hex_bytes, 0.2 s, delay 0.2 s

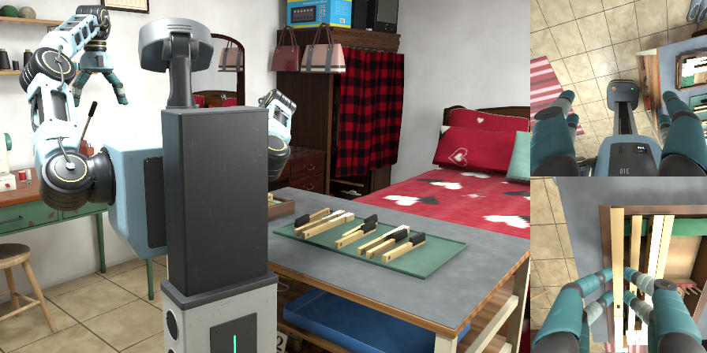R -85 426 1668, 0 100 1, 71 1 -70, 7, tips 19 -12 131, 19 11 131, -19 11 131, -19 -12 131. L -464 91 1314, 0 100 0, 83 0 56, 112, tips 19 66 131, 19 -66 131, -19 -66 131, -19 66 131. Base. Camera 520, 0 23 97, 100 0 0

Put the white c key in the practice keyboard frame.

8018008057F880281BFFF800800800800800800800800800800800800800800800800800800000800800800800800800800800800800800800800800800
